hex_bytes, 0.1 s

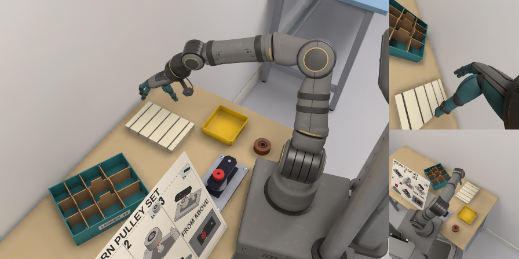R -96 902 871, 1 99 14, -100 0 9, 81, tips 13 -10 103, 18 89 104, 4 90 106. Base. Camera 1981, 1 77 64, 100 -1 0

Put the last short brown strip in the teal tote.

done
